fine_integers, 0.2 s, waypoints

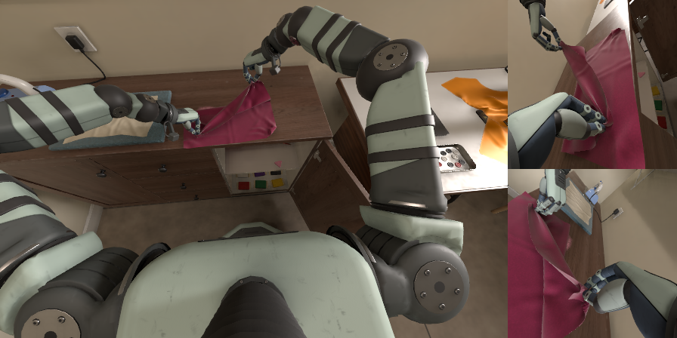R 663 -52 907, 7 0 -100, 47 88 4, 0, tips 13 38 101, 19 47 104, 4 46 103, -9 36 47. L 525 172 820, -1 1 -100, -71 71 1, 0, tips 13 -33 106, 22 -41 105, 7 -41 106, -8 -35 48. Camera 116 -4 1328, 42 -4 -91, -9 -100 0
66339,-5236,90724,7457,29801,295,0,1320,3824,10119,1904,4735,10418,444,4582,10302,-908,3624,4662,52513,17196,82006,11965,-28988,-153,0,1347,-3306,10555,2250,-4064,10510,656,-4102,10634,-833,-3521,4774

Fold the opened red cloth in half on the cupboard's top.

65840,-4693,90748,7463,29799,302,0,1448,4695,9724,1817,4186,10202,516,4278,10188,-911,3627,4655,52124,17514,82930,11784,-28551,-1850,0,1450,-5566,9598,1677,-3056,10073,338,-2910,9934,-833,-3583,4744
